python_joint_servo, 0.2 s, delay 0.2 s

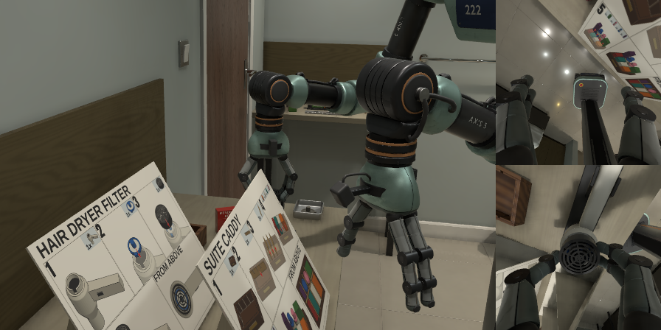R joints -3 19 104 19 -100 -160, 403 -330 174, 0 -1 -100, -97 26 0, 49, tips 0 -33 145, 12 33 146, -12 33 146. L joints 21 -11 90 -11 -111 90, 517 170 252, 0 0 -100, 0 -100 0, 126, tips 0 75 145, 12 -74 147, -12 -74 147. Torso joints 915. Base. Camera 958 651 581, -44 -85 -29, -89 45 2
right.servo_j([-0.046, 0.335, 1.809, 0.334, -1.752, -2.801])
right.gripper.move(0.049)
right.move_thumb(0.000, -0.033, 0.145)
right.move_index(0.012, 0.033, 0.146)
right.move_middle(-0.012, 0.033, 0.146)
left.servo_j([0.363, -0.195, 1.575, -0.195, -1.939, 1.570])
left.gripper.move(0.126)
left.move_thumb(0.000, 0.075, 0.145)
left.move_index(0.012, -0.074, 0.147)
left.move_middle(-0.012, -0.074, 0.147)
torso.move(0.915)
base.move(0.000, 0.000, 0.000)

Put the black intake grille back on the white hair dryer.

right.servo_j([-0.047, 0.344, 1.801, 0.349, -1.747, -2.038])
right.gripper.move(0.034)
right.move_thumb(0.000, -0.009, 0.137)
right.move_index(0.012, 0.013, 0.141)
right.move_middle(-0.012, 0.013, 0.141)
left.servo_j([0.364, -0.195, 1.575, -0.196, -1.939, 1.570])
